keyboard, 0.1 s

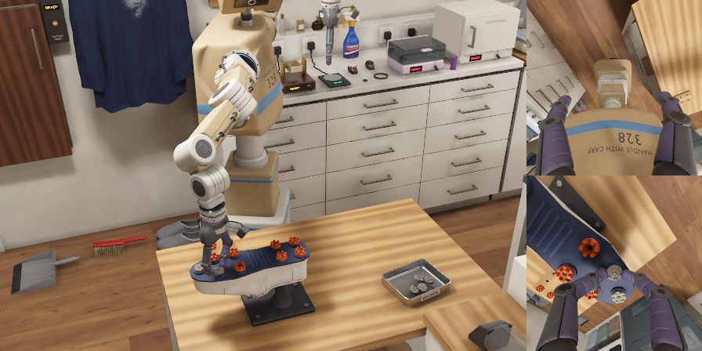R -145 892 1126, 0 100 0, -48 0 -87, 19, tips 0 -18 145, 0 18 146. L 186 612 1839, 0 100 0, -14 0 -99, 126, tips 0 75 146, 0 -74 147. Base. Camera 1880, -2 50 87, 100 4 0

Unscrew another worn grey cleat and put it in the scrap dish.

R> q7 x15
